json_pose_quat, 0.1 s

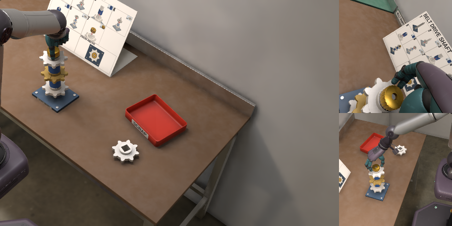R 505 138 239, -1 0 -100, 77 64 -1, 54, tips 15 12 124, 24 81 125, 6 81 125, -10 41 66, -21 39 59. Camera -409 -765 1320, 63 28 -73, 54 -83 15
{"arm": {"position": [0.505, 0.138, 0.239], "rotation": [0.006, -0.426, -0.905, 0.005], "gripper": 0.054, "thumb": [0.015, 0.012, 0.124], "index": [0.024, 0.081, 0.125], "middle": [0.006, 0.081, 0.125], "ring": [-0.010, 0.041, 0.066], "little": [-0.021, 0.039, 0.059]}}

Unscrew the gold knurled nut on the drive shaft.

{"arm": {"position": [0.505, 0.139, 0.240], "rotation": [0.003, -0.562, -0.827, 0.000]}}
